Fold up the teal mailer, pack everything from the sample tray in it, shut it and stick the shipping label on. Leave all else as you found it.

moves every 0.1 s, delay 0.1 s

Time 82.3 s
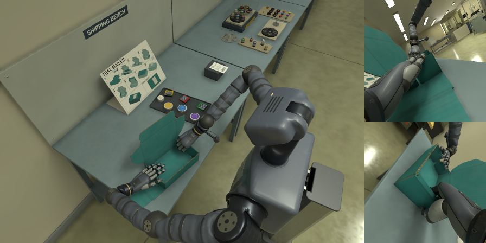C550 R499782435474593527429501430011t514537621i521563623m504563623r487565622l472567609e580690477 L461787383554579529442560445030t556396574i527356597m504347602r482355598l460379586e471729317

R496508502502500503500 Lt502502502l500504505
R495507502502500502500 Lt502503502
R495507502 Ll500506507
Lt502502502
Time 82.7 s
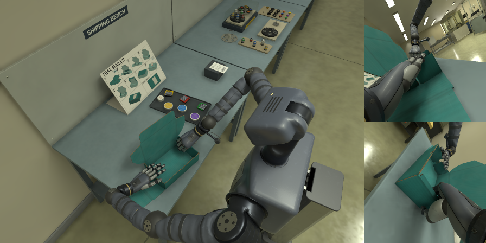C550 R500782435471591529429500430011t514538620i521563623m504563623r487565622l472567609e583692477 L461787383554579529442560445030t556397574i527356597m504347602r482355598l460376584e471729317

Lt501501503
Lt499501503
Lt500502502
Lt499502502
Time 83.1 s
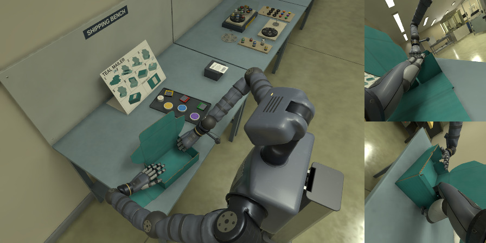C550 R500782435471591529429500430011t514538620i521563623m504563623r487565622l472567609e583692477 L461787383554579529441560445029t555396575i527356597m504347602r482355598l460377585e471729317

R494506502 Lt501502502
R494503502 Lt503502502
R494501502 Lt502502502
R494498501 Lt500501502
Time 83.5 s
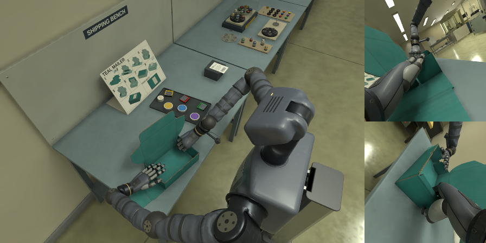C550 R500782435472591529429500430010t514538620i521564623m504564623r487565622l472567609e582692477 L461787383554579529441560445030t556397574i527356597m504347602r482355598l460377585e471729317

R495496500t505527488i499483495m500491498r500497500l500496500
Rt505527487i499482494 Lt500501502l500507507
R496500500t505528487i499481494m501490497r500496500l500496500 Lt499501502
R496505500t505529485m501490496r501494498
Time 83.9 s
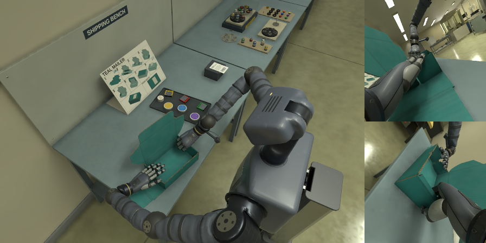C550 R499781436472592529429500430009t515539621i522563624m504563624r487563622l472564609e582691477 L460788383554579529441560445030t555396574i527356597m504347602r482355598l461378586e471729316

R496508500
hold
L502513497
hold
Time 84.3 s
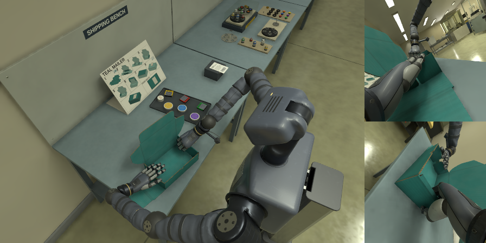C550 R499782436471591529429500430008t514539621i523561624m504561624r488561621l472562609e583692477 L461788383554579529441560445029t554396574i527356597m504347602r482355598l460378586e471729317

hold
hold
R495505501496500496500r500497499 L501503497
R494505502493500493500 L501493498495500500500
R494505502494500493500 L503484501496498502500e498504466
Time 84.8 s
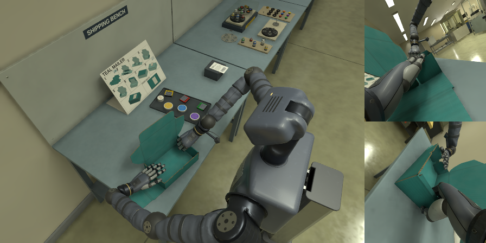C550 R499782436474593525429500430006t514539621i522561624m504561624r488561621l472562609e579689477 L461787383553580527441558444030t554397575i527356597m504347602r482355598l460381589e471731312

R496504501495500494500t505527486r500496499 L506476505497495505500t498498500l500500501e496502459
R498504501495500495500 L508471506498494507500t499498499l500495495
R499504502496500496500 L509470507499492510500t501499498
L509468509499489514500l500497496
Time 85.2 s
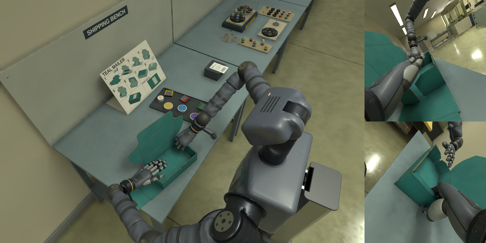C550 R498782436481597518429500429003t514542620i522560624m504560623r488560621l472562609e572682477 L463776385543586528440550437029t554396575i527356597m504347602r482355598l460380589e469731295

Rt505524487i498484493r501495498 L511467509498487517500
L518467513497485520500
L526468519497484522500e489480480
L532474521498484522500e488481494
